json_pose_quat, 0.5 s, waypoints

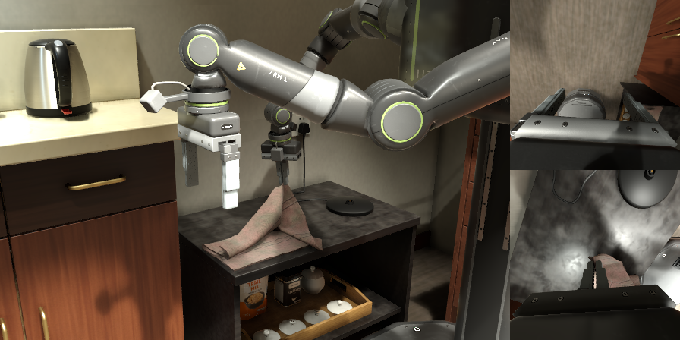R 61 -612 596, -11 0 -99, -55 83 6, 4. L 593 -91 826, 0 0 -100, 0 -100 0, 110. Camera 939 556 1083, -53 -80 -30, -83 55 0
{"right": {"position": [0.061, -0.612, 0.596], "rotation": [0.052, 0.287, -0.956, -0.018], "gripper": 0.004}, "left": {"position": [0.593, -0.091, 0.826], "rotation": [0.000, -1.000, -0.001, 0.002], "gripper": 0.110}}

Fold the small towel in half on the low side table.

{"right": {"position": [0.032, -0.655, 0.559], "rotation": [0.054, 0.116, -0.992, -0.008]}, "left": {"position": [0.593, -0.092, 0.826], "rotation": [0.000, -1.000, -0.001, 0.001]}}
